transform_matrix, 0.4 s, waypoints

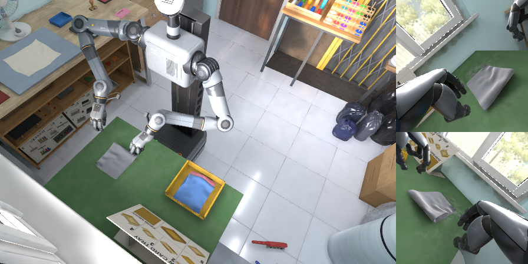R 507 -159 101, 20 8 -98, 91 37 21, 26, tips 17 26 123, 25 68 125, 6 68 125, -13 41 67. L 506 99 103, 22 -4 -98, -96 19 -22, 25, tips 17 -26 123, 25 -68 125, 6 -68 125, -13 -40 67. Base. Camera 894 627 1274, -48 -24 -84, -55 83 8
right matrix: -0.377 0.905 0.196 0.507 0.926 0.369 0.076 -0.159 -0.004 0.210 -0.978 0.101; gripper: 0.026; thumb: 0.017 0.026 0.123; index: 0.025 0.068 0.125; middle: 0.006 0.068 0.125; ring: -0.013 0.041 0.067
left matrix: -0.193 -0.957 0.215 0.506 -0.981 0.187 -0.045 0.099 0.002 -0.220 -0.976 0.103; gripper: 0.025; thumb: 0.017 -0.026 0.123; index: 0.025 -0.068 0.125; middle: 0.006 -0.068 0.125; ring: -0.013 -0.040 0.067
base: 0.000 0.000 0.000

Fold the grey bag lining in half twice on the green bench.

right matrix: -0.377 0.907 0.187 0.509 0.926 0.370 0.075 -0.159 -0.001 0.201 -0.979 0.099; thumb: 0.017 0.026 0.124; index: 0.026 0.068 0.125; ring: -0.013 0.040 0.067
left matrix: -0.193 -0.959 0.206 0.508 -0.981 0.188 -0.043 0.100 0.003 -0.210 -0.978 0.101; gripper: 0.024; thumb: 0.016 -0.025 0.124; index: 0.026 -0.067 0.125; middle: 0.006 -0.069 0.125; ring: -0.013 -0.040 0.066
